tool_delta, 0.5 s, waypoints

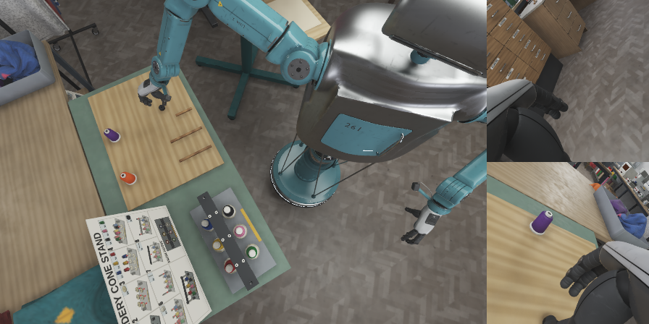R -373 795 509, 0 100 0, -100 0 6, 44, tips 15 18 124, 21 76 125, 4 77 126. L 610 942 42, 0 100 0, 28 0 96, 96, tips 15 12 123, 21 -106 124, 4 -106 125. Base. Camera 928, -3 95 31, 100 3 0

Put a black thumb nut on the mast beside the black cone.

R381574537501500519501t500499500i500500500m500500501 B500500500
